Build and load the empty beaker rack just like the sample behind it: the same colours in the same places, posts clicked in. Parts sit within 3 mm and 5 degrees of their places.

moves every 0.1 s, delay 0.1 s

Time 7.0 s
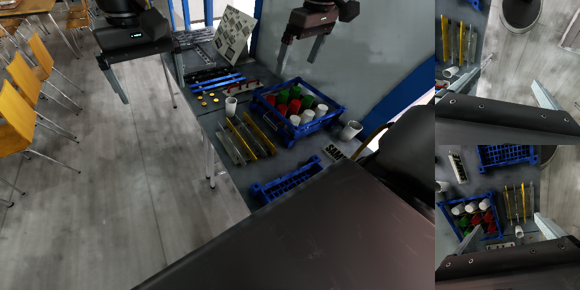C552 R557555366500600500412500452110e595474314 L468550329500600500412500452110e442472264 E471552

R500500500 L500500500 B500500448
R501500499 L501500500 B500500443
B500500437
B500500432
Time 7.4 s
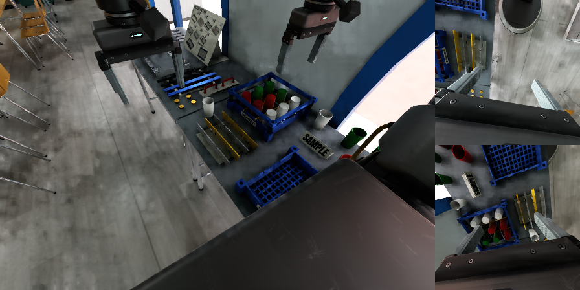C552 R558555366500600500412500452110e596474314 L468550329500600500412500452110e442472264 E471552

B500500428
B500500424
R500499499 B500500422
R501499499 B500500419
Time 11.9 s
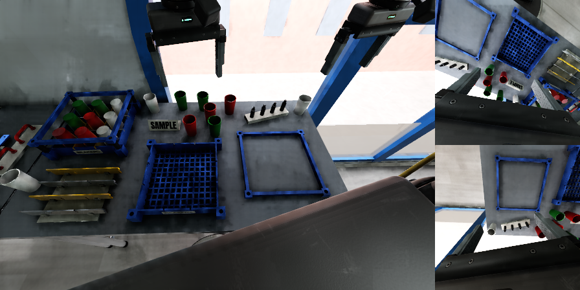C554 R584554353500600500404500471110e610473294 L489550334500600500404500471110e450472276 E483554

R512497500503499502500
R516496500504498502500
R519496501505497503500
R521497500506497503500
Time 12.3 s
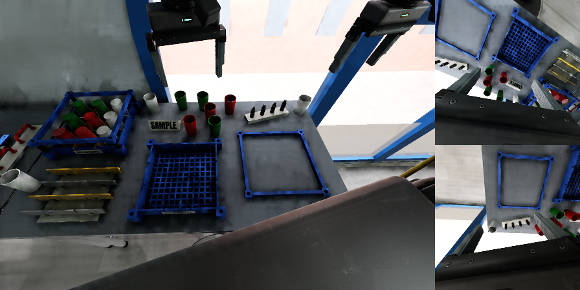C554 R589553353497600505405499469110e615475290 L489550334500600500404500471110e450472276 E483554

R524497500506497503500
R526499499507496503500
R527501499508494504500e524514478
R527503499508493504500e525518478
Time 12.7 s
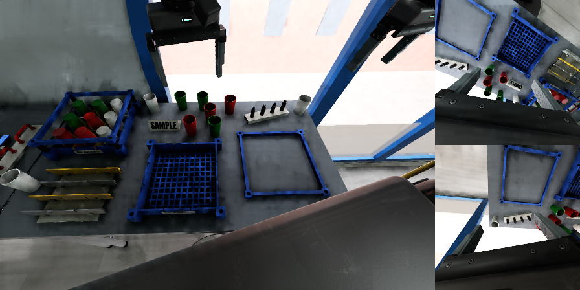C554 R599552353492599514407497463110e625479282 L489550334500600500404500471110e450472276 E483554

R527505499508493504500e526522479
R526509499509493504500e528527480
R525513501510491503500e528530481
R522516502510490503500e527534485
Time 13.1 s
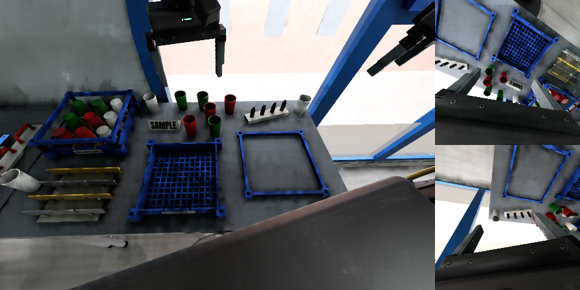C554 R610554352483595525412496453110e636489273 L489550334500600500404500471110e450472276 E483554

R517518503510489503500e526538488
R512521505510487502500e523540491
R507524508511486501500e521543495
R501524511511485501500e518543501
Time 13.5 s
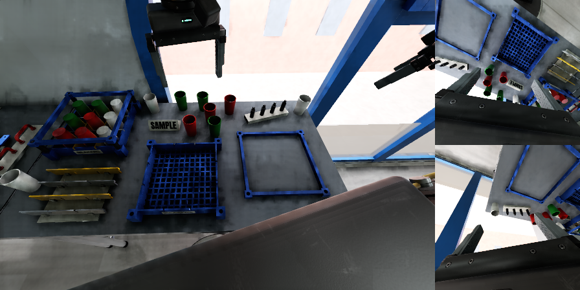C554 R618562354473590535421501438110e647505268 L488550334500600500404500471110e449472276 E483554

R494524514512484500500e514543507
R488524518512482499500e512543510
R481522521513481498500e507542518
R476519523514480496500e504539521
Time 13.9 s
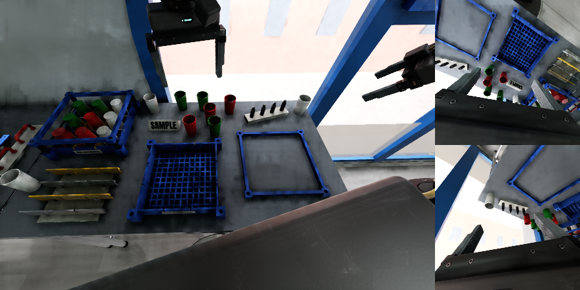C554 R616573360463583543439513422110e654524270 L488550334500600500404500471110e449472276 E483554

R470515525514479495500e500535527
R465510526515478493500e496530532
R461505527516477492500e493524534
R458500527517477491500
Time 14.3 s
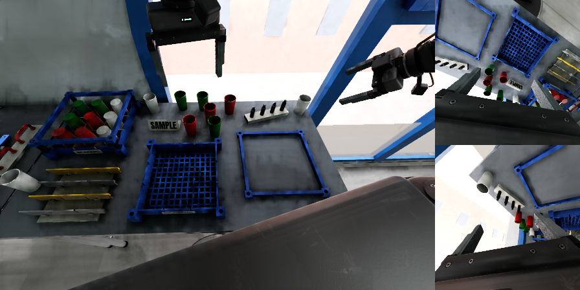C554 R604580370455576546467534412110e654539281 L488550334500600500404500471110e449472276 E483554

R458496526517477489500
R457490525518477488500e485506537 Le500500501
R457486524518478487500e482498534
R456483523519478484500e481491535
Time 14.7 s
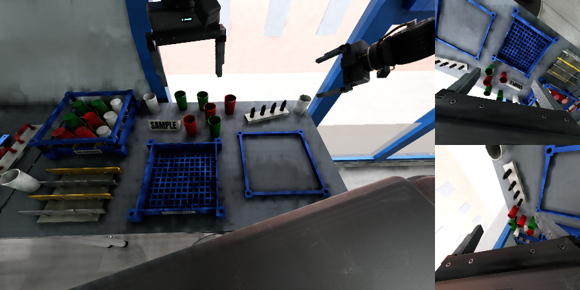C554 R587579382450572548504557418110e649545296 L488550334500600500404500471110e450472276 E483554

R456484518518479482500e479488535
R458487513517479481500e480484530
R462491508515480480500e478480528
R466495504513481478500e475474527
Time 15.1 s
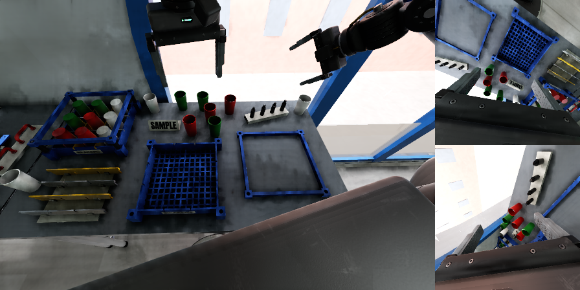C554 R569572390452572551544570444110e640540311 L489550334500600500404500471110e450472276 E483554

R471499501512483475500e474472525
R477501498511484475500e474471521
R483503496509486475500e476472517
R490502496508488477500e477472513
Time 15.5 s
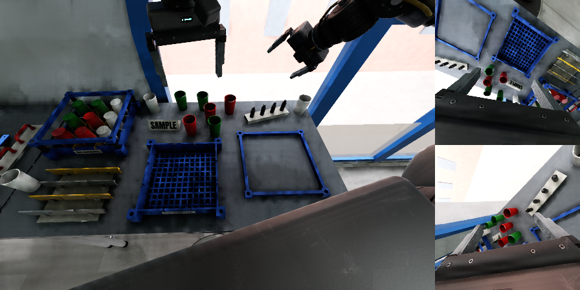C554 R556572391465577553579555472110e630528321 L489550334500600500404500471110e450472276 E483554

R496501497508489478500e480473509
R500500497507490479500e482475506
R502498498506492482500e483477504
R503497499506494484500
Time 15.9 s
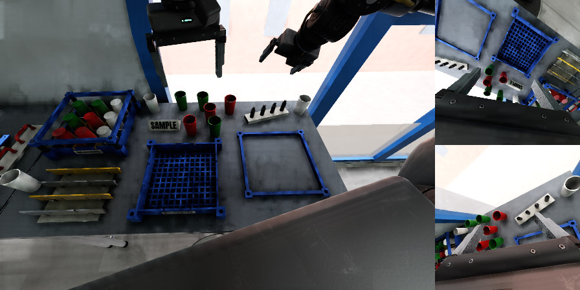C554 R553572390482580558596527492110e621517326 L489550334500600500404500471110e449472276 E483554

R504496499505495486500e487482502
R505496499504496488500e489483500
R504496500503497491500e491486499
R503497500502498493500
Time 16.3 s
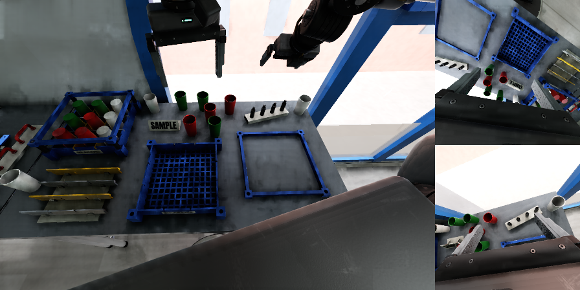C554 R555571389494578563600507502110e616509326 L489550334500600500404500471110e449472276 E483554

R502498500501498496500
hold
hold
hold
